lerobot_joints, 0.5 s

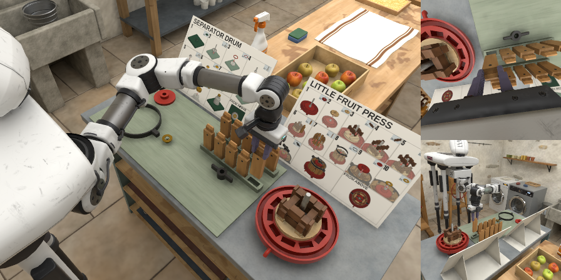R joints -31 98 79 103 80 98 104, 695 -181 193, 1 0 -100, -3 100 0, 29. Torso joints 682. Base. Camera 157 -489 931, 48 45 -75, 70 -71 2
{"j1.pos": -30.6, "j2.pos": 97.5, "j3.pos": 79.2, "j4.pos": 103.5, "j5.pos": 80.4, "j6.pos": 98.5, "j7.pos": 103.7, "grip.pos": 26, "t1.pos": 682.4, "forward.pos": 0.0, "left.pos": 0.0, "turn_left.pos": 0.0}

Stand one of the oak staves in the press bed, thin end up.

{"j1.pos": -17.7, "j2.pos": 111.9, "j3.pos": 76.7, "j4.pos": 87.8, "j5.pos": 68.4, "j6.pos": 103.5, "j7.pos": 72.9, "grip.pos": 0, "t1.pos": 682.1, "forward.pos": -0.1, "left.pos": -0.1, "turn_left.pos": 0.0}
